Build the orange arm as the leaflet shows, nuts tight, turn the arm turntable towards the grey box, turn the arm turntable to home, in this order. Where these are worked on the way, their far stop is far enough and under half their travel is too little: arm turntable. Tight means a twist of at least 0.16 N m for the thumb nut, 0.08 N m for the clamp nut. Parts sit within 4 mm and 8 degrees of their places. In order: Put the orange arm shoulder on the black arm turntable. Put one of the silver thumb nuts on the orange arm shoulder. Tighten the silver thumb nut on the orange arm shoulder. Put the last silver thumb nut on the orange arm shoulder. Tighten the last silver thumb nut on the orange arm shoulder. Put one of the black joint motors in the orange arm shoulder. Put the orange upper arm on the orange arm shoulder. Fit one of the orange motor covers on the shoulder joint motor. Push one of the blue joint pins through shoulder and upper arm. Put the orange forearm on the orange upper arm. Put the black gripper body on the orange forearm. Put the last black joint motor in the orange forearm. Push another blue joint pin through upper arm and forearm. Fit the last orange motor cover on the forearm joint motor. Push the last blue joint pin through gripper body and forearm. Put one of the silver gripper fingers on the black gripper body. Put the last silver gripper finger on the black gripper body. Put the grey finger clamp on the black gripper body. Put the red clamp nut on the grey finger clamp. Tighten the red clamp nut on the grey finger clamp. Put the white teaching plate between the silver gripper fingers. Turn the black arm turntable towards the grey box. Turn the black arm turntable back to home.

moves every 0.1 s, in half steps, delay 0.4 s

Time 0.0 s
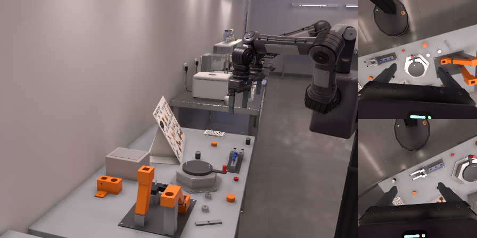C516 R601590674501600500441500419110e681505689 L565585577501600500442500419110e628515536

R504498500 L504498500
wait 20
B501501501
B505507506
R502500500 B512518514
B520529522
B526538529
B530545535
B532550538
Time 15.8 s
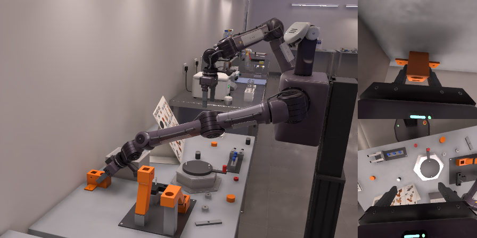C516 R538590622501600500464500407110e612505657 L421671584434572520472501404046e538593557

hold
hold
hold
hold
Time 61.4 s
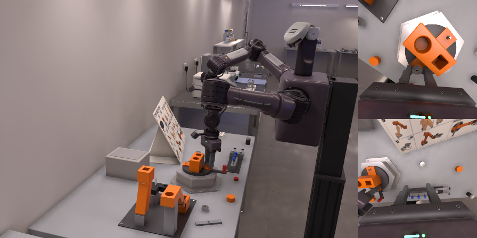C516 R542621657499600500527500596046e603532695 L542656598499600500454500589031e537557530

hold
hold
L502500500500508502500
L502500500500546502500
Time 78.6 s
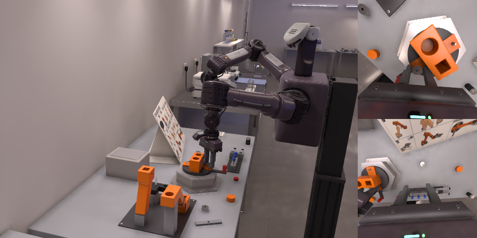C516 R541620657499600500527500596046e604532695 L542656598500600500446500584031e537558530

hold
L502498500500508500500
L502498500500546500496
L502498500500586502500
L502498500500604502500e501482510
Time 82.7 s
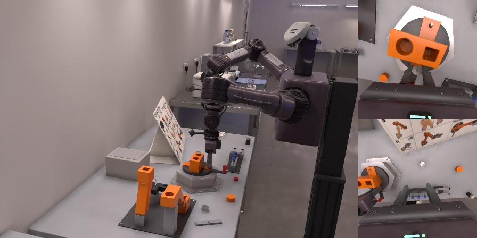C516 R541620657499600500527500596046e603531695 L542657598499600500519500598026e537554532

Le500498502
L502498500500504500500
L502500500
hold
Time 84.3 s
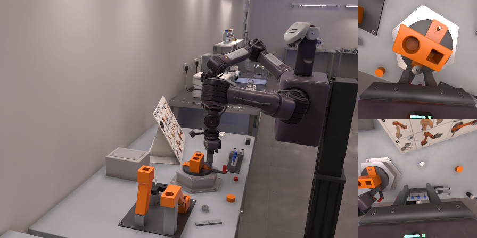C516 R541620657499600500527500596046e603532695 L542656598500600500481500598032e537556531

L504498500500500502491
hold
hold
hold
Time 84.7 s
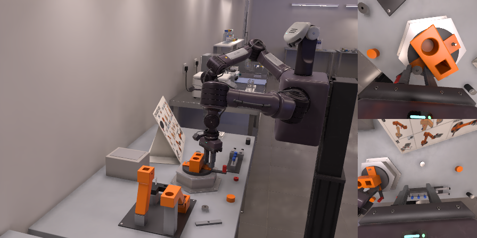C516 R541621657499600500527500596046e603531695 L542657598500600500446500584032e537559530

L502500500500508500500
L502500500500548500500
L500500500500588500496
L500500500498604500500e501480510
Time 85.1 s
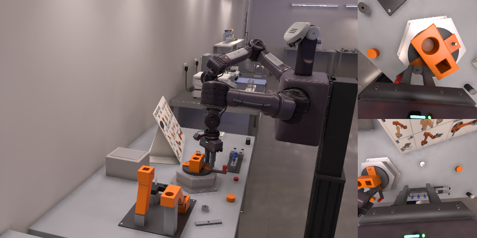C516 R542620657499600500527500596046e603531695 L542656598499600500446500584026e536558530

L502500500500608500500e503476512
L502498500500608500500
L502498500500608500500
L502500500500608500500
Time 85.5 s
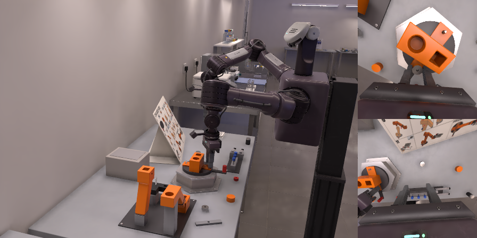C516 R542620657499600500527500596046e603531695 L542657598499600500488500599028e537557530

L502500500500600500504e503480512
L502500498498562500500
L502498500
L502498500500504500500
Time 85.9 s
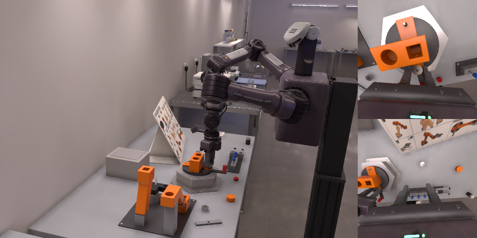C516 R542620657499600500527500596046e603531695 L542657598499600500565500576027e537553532

L502498498500494500500
L502498498500454500500
L502500500500414502500
L502500500500396502500
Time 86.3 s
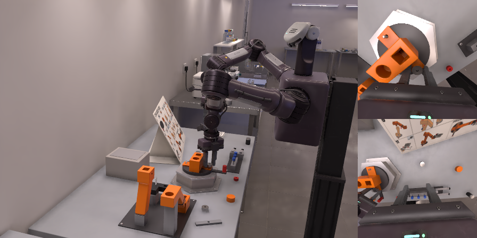C516 R541621657499600500527500596046e603531695 L542657598499600500589501546031e538550534

L502498498502392500500e498518494
L502498498502392500500e498514494
L502498500500394500500e496518498
L502500500500394500500e496520500
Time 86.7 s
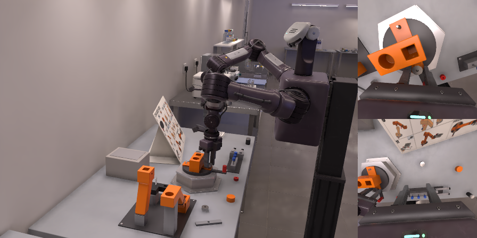C516 R542620657499600500527500596046e603531695 L542657598499600500560501580031e537552533

L502500500500400500500e498518498
L502498500500440500500
L502498500500480500500
hold
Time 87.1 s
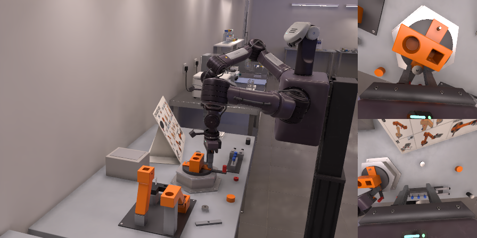C516 R542620657499600500527500596046e603531695 L542657598499600500481500598031e537556531

L502500498500500500491
hold
hold
hold
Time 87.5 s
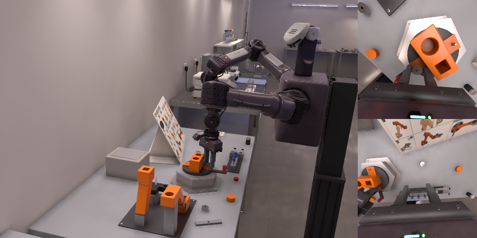C516 R541620657499600500527500596046e604532695 L542657598500600500446500584031e537558530

L504498500500508500500
L504498500500548500500
L504498500500588500496
L502498500500604502500e501482512
L502498500500608502500e501478512
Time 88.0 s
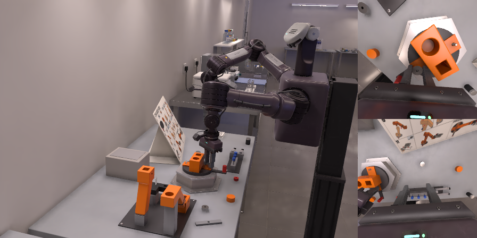C516 R541620657499600500527500596046e604532695 L542657598500600500446500584026e537559530

L502500500500608500500e503480510
L502500500500608500500e503482510
L500498500500608500500e503482510
L500498500500600500504
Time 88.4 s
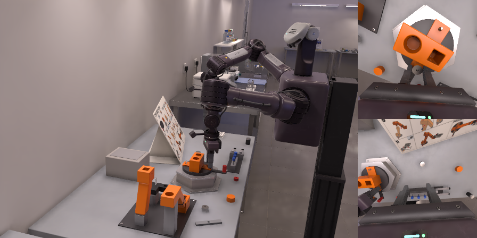C516 R541620657499600500527500596046e603532695 L542657598499600500498500600027e537556531

L502498498500562500500
L502498498500522500500
hold
hold
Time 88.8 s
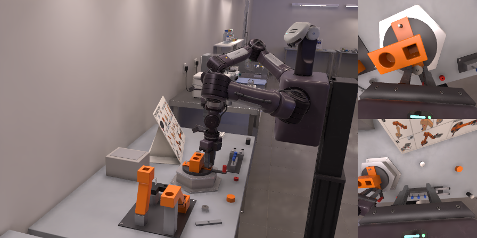C516 R541620657499600500527500596046e603532695 L542657598499600500573501569027e538551533

hold
L502500500500454500500
L502500500500408500500
L502498498500394500500e496518496
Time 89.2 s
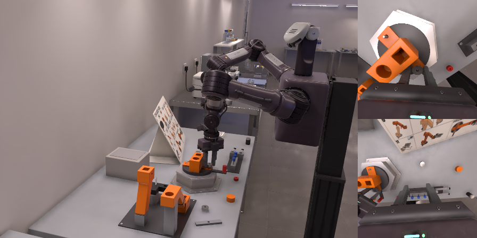C516 R542620657499600500527500596046e603532695 L542657598499600500589500546032e538550533

L502498498500392500500e496514496
L502498500500394502500e496518496
L502500500500394502500e496520496
L502498500500394500500e496520496
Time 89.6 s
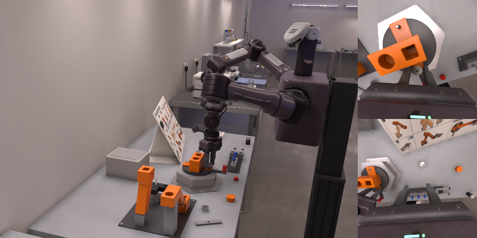C516 R542620657499600500527500596046e603532695 L542657598500600500560500580032e537553532

L502498500500400500500e498516498
L502500500500438500500
L504498500500480500500
hold
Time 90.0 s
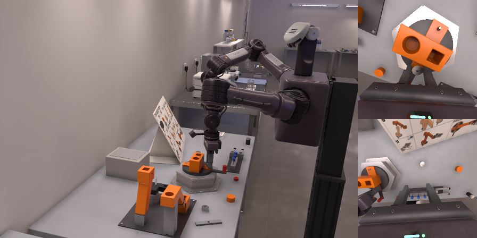C516 R542620657499600500527500596046e603532695 L542657598499600500481500598032e537556531

L502500498500500500491
hold
hold
hold
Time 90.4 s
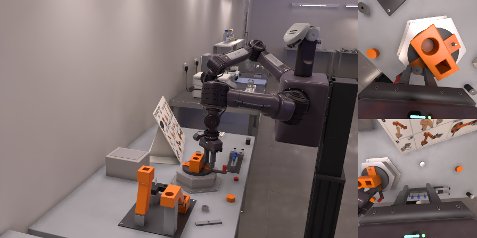C516 R541620657499600500527500596046e604532695 L542657598500600500446500584032e537559530

hold
hold
L502498500500508500500
L502498500500548500496
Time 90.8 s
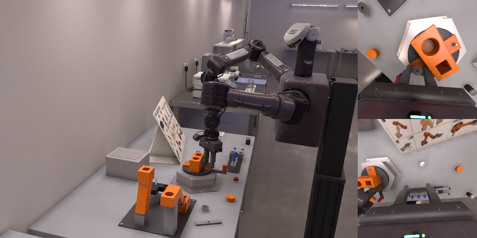C516 R541620657499600500527500596046e604532695 L542657598500600500446500584027e537559530

L504498500500588500500
L504498500500604502500e501480510
L502500500500608500500e501478512
L500500500498608500500e501482512
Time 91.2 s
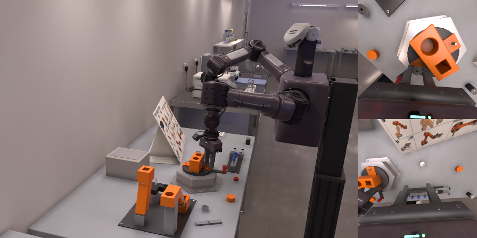C516 R541621657499600500527500596046e604532695 L542657598500600500452500588027e537559530

L500498500500608500500e503482512
L504498498500608500500
L504498498500600500504
L502498498500562500500
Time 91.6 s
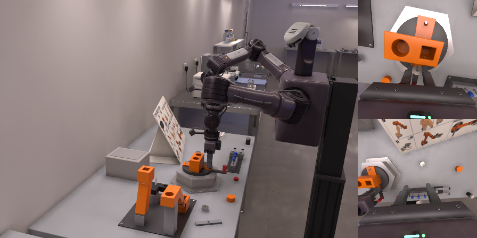C516 R542620657499600500527500596046e603532695 L542657598499600500529500596027e537555531

L502498500500522500500
hold
L502500500500492500500
L502500500500454500500
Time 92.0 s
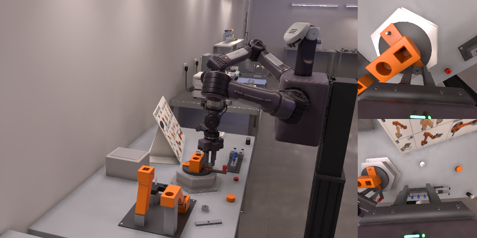C516 R542621657499600500527500596046e603532695 L542657598499600500587501550026e538551533

L502498500500414500500e496514498
L500498500500396500500e496514496
L502498498500392500500e496518496
L502498498500392502500e496520494
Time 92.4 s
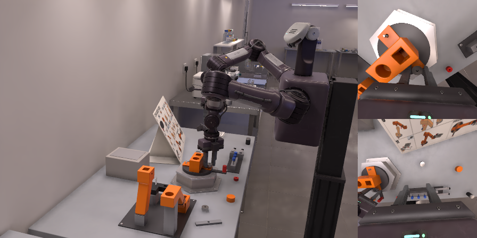C516 R542620657499600500527500596046e603532695 L542657598499600500585500553031e538551533

L502498500500394502500e496520496
L502498500500394500500e496520496
L502500500500400500500e496518498
L502500500500438500500e498510500
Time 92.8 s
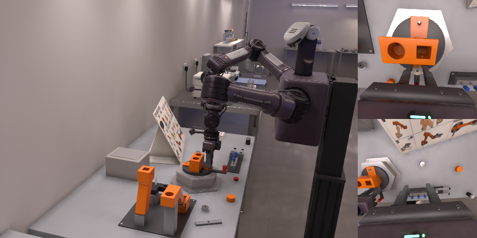C516 R541620657499600500527500596046e603531695 L542657598500600500522500598031e537554532

hold
hold
L504498500500500500491
hold
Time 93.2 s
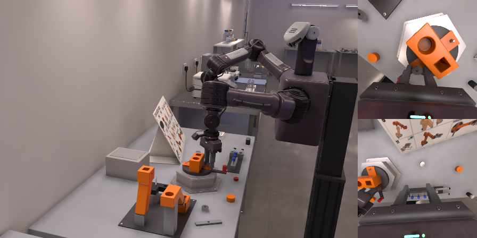C516 R541620657499600500527500596046e603531695 L542657598500600499449500586031e536558530

L502500498
hold
hold
hold
L502500500500508502500
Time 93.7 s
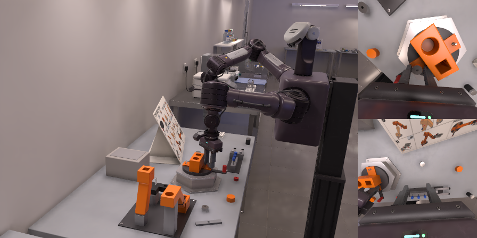C516 R542620657499600500527500596046e603532695 L542657598500600499446500584031e536559530

L502500500500548502500
L502500500500588500500
L502498500500604500500e501482508
L502498500500608500500e503478510
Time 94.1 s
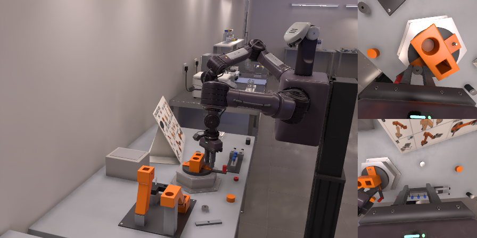C516 R542620657499600500527500596046e603532695 L542657598500600499446500584026e536559530

L502498500500610500495e503480510
L502498500500608500500e503482510
L502498500500608500500
L502498498498602500504
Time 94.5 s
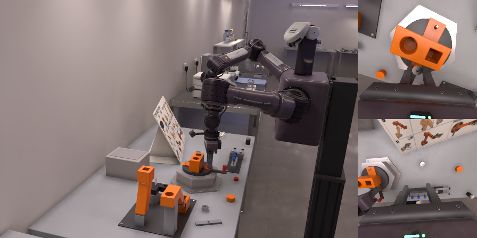C516 R541620657499600500527500596046e603531695 L542657598499600500508500600026e537556531

L502498498498562500500
L502498500500520502500
hold
L502498498500500500500
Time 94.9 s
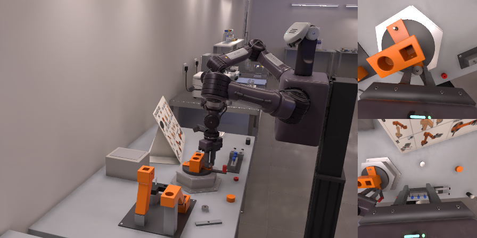C516 R541620657499600500527500596046e603532695 L542657598499600500579500561026e537552532

hold
hold
hold
L502500500500454500500
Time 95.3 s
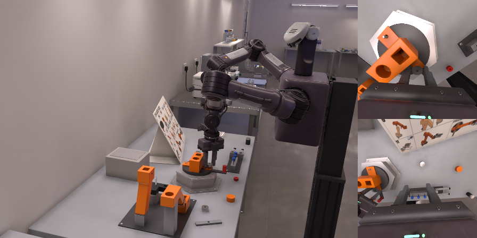C516 R542620657499600500527500596046e603532695 L542657598499600500589501546032e538551533

L502500500500408500500e496516498
L502498500500394500500e496516496
L502498500500394500500e496518496
L502500500500394502500e496520496
L502500498500392502500e496520496
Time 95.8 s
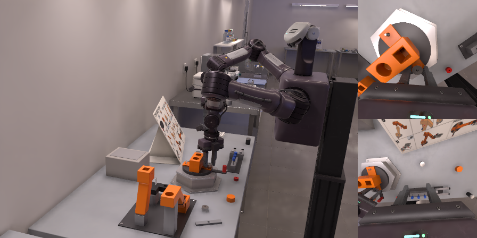C516 R542620657499600500527500596046e603532695 L542657598499600500581501559032e537552533

L502498500502394500500e498518496
L502498500500402500500
L502500498500438500500
hold
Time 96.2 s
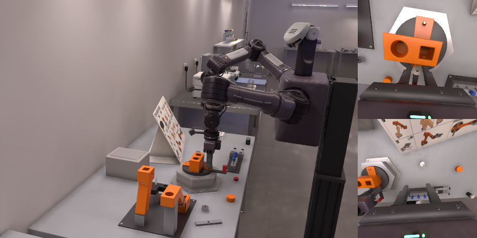C516 R542621657499600500527500596046e603532695 L542657598499600499512501599032e537555531

L502498500500498500500
L502498500500500500491
hold
hold
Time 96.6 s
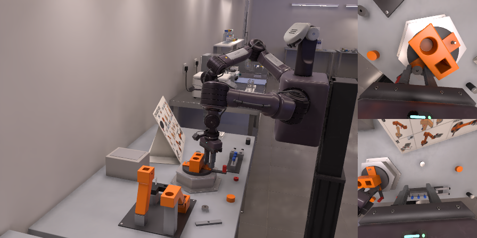C516 R541620657499600500527500596046e604532695 L542657598499600500447500585032e537559530

hold
hold
hold
L502498500500508500500
L502498500500546500496
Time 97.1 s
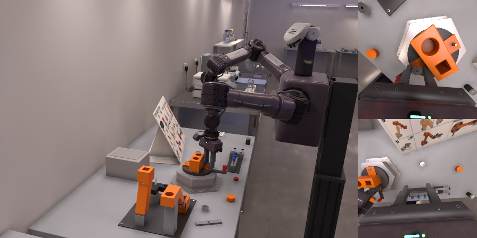C516 R541620657499600500527500596046e604532695 L542657598499600500446500584032e537559530

L502498500500588500500
L504500500500606500500e501480512
L504500500500608502500e501476512
L502498500500608502500e501482510
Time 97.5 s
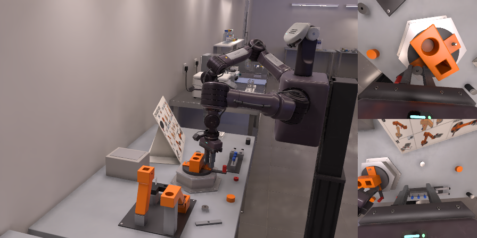C516 R541620657499600500527500596046e603532695 L542657598500600500448500585026e537559530

L502498500498608500500e503482510
L502498500498608500500e503480510
L502498500500602500503e503482510
L500498500500562500500
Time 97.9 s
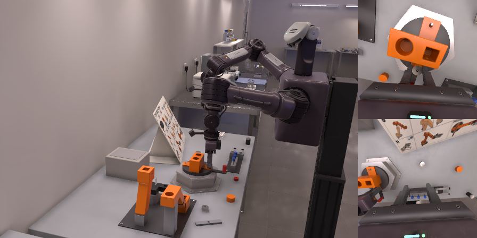C516 R541620657499600500527500596046e603531695 L542657598499600500519500598026e537555531

L502498500500522500500
L502498498
L502498498500492500500
L502500498500454500500
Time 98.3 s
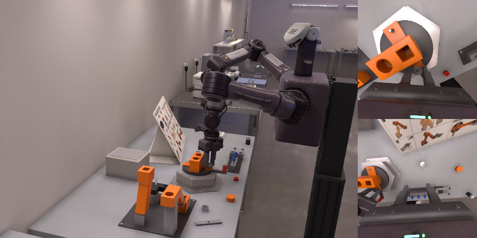C516 R541620657499600500527500596046e603532695 L542657598499600500584501554026e538551533

L502500500500414500500
L500498500500396500500
L502498498500392500500e496516498
L502500500500392500500e496514498
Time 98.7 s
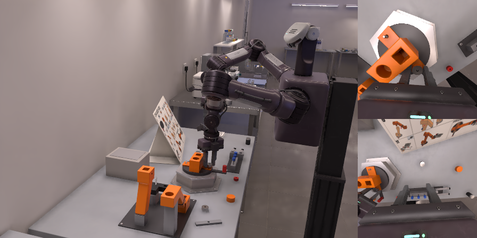C516 R541620657499600500527500596046e603532695 L542657598499600500588500548031e538550533

L502500500500394502500e496518498
L502498500500394502500e498520498
L504498500500400500500e498518498
L504498498500438500500e498510498
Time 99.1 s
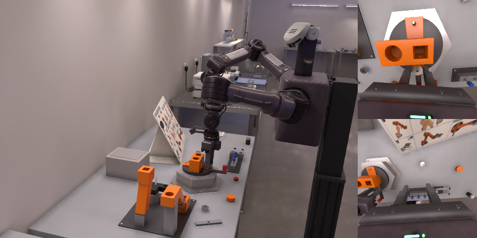C516 R541620657499600500527500596046e603531695 L542657598500600500532500595031e537555531

L502498498500480500500
hold
L502500500500500500492
hold
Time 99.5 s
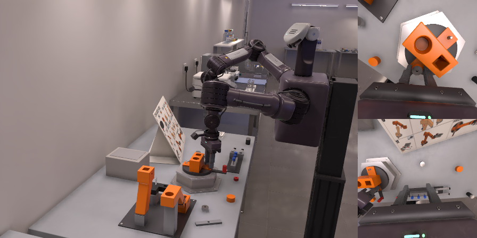C516 R542621657499600500527500596046e604532695 L542657598499600499454500589031e537558530

hold
hold
L502498500500508500500
L502498500500548500500
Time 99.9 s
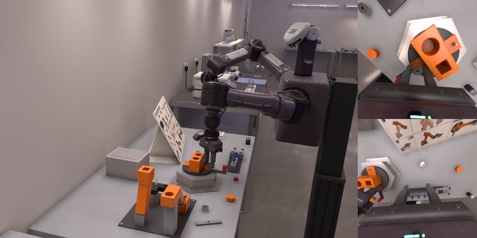C516 R541620657499600500527500596046e603532695 L542657598499600499446500584031e537559530

L502498500500588500496
L502498500500604500500e501482510
L502498500500608500500e501478512
L502498500500608500495e503480510
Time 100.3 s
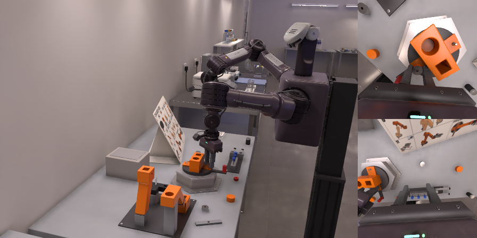C516 R541620657499600500527500596046e603532695 L542657598500600499448500585026e537559530

L502498500500608502500e503482510
L502498498500608502500e503482512
L502498500500600500504
L502498498498562500500
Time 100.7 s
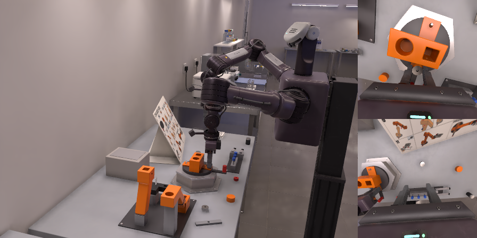C516 R541620657499600500527500596046e603531695 L542657598500600500519500598026e537555531

L502498498500522500500
hold
hold
L502500500
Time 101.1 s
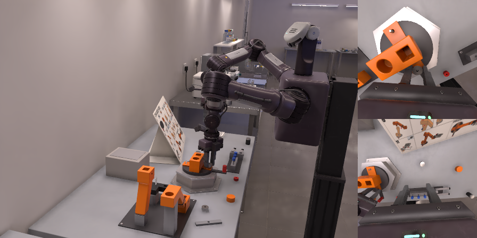C516 R541620657499600500527500596046e603531695 L542657598499600500584501554026e538551533

hold
hold
hold
L502498500500454500500
L502498500500408500500
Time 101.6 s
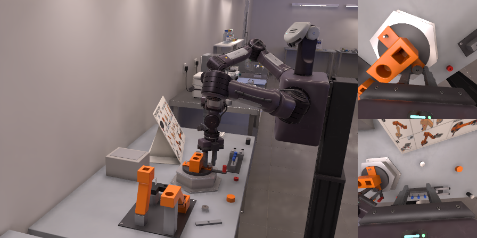C516 R542620657499600500527500596046e603531695 L542657598499600500589501546031e538551533

L502498500500394500500e496518496
L502500498500394500500e498516498
L502498500500394500500e496518496
L502498500500392500500e496520496
L502500500500392500500e496518496
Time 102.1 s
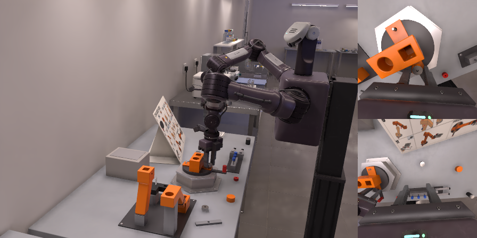C516 R542620657499600500527500596046e603531695 L542657598499600500568501574031e537553532

L502500498500402500500e498518498
L502498500500440502500
L502498500500480500500
hold
